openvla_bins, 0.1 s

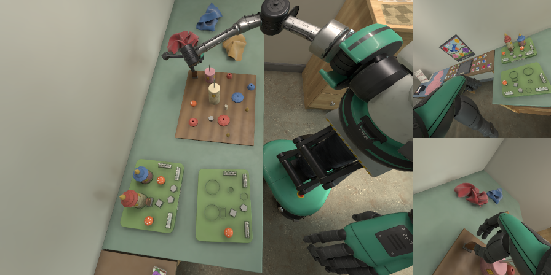R -65 -348 920, 4 31 95, 5 -95 30, 19, tips 15 30 124, 24 64 125, 7 64 125, -10 40 66, -21 39 60. L 262 190 384, 4 38 92, 92 -38 12, 96, tips 15 12 123, 21 -106 124, 4 -106 125, -13 -107 122, -28 -104 102. Base. Camera 797, -3 -38 -92

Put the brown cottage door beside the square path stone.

128 128 128 128 128 128 49 128 128 128 128 128 128 128 128 128 128 128 128 128 128 128 128 128 128 128 128 128 255 128 128 128 128 128 128 128 128 128 128 128 128 128 128 128 128 128 128
